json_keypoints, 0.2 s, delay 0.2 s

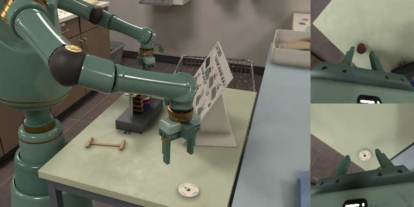R 439 -510 103, 0 1 -100, 93 36 0, 76. L 496 213 48, 0 0 -100, 14 -99 0, 46. Base. Camera 189 -1278 662, 20 87 -44, 97 -23 0
{"right": {"points": [439.6, -510.9, 222.9, 394.6, -527.6, 103.0, 483.6, -492.9, 102.8]}, "left": {"points": [495.7, 212.9, 168.0, 500.4, 180.4, 48.0, 491.5, 245.3, 48.0]}, "base": [0.0, 0.0, 0.000]}

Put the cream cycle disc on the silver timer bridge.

{"right": {"points": [456.6, -551.6, 173.2, 415.2, -575.8, 53.3, 497.8, -527.8, 53.2]}, "left": {"points": [495.9, 213.0, 167.8, 500.5, 180.5, 47.8, 491.6, 245.4, 47.8]}, "base": [0.1, 0.0, 0.000]}
